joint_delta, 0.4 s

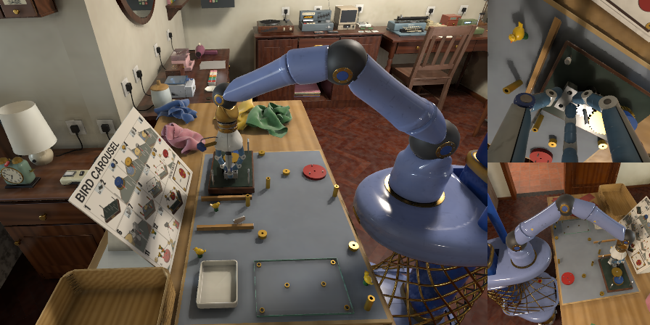R joints -3 47 -27 76 26 64 62, 602 -110 68, 0 7 -100, -2 -100 -7, 14, tips 0 -20 147, 8 9 144, -9 9 144. Torso joints 515. Base. Camera 554 653 648, 0 -81 -58, -100 1 -3

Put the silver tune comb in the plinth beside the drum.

R502506502498502495499486t500508497i498495499m503495498 B500500500
